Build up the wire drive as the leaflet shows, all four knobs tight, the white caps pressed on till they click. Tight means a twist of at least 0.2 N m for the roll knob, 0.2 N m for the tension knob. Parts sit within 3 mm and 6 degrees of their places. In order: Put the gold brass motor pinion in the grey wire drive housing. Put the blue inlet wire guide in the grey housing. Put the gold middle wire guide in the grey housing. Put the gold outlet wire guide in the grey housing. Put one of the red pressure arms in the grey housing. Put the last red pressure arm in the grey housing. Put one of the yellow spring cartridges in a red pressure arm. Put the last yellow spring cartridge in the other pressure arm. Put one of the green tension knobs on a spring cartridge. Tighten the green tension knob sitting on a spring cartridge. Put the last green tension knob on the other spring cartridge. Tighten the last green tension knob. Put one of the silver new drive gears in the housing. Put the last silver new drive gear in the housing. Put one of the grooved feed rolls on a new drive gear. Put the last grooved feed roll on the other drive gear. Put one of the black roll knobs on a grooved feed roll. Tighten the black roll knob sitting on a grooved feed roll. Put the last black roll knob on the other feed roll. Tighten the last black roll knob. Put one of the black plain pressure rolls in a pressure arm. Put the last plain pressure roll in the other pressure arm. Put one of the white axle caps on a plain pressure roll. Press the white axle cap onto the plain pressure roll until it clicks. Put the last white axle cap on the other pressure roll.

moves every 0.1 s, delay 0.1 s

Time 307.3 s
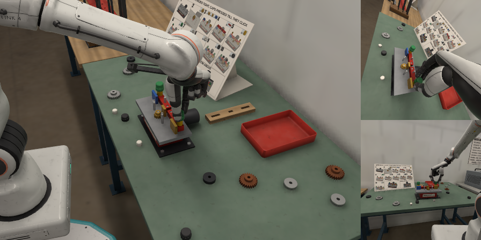C539 R500653449500600499526501596016t521546676i534582678m508584677r486559581l469559573e401555402

R499499499500531498500
R499499499499528498500
R499499499499525499500
R499499499499522499500
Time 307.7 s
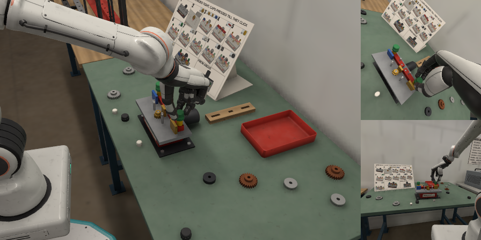C539 R501653449500600499568501573016t522546676i534582678m509585678r486560580l469560572e387554400

R499499498499519499500
R498499498499518499500
R498499498499517499500
R498499498499516499500
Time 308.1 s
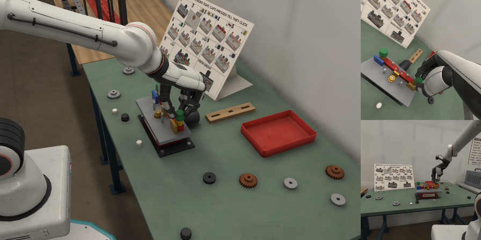C539 R501653449500600499588501548016t522546676i534582678m509585678r486560580l469560572e381555398

R498499498499516500500
R499499498499517500500
R498499499499519500500
R498499499499520500500
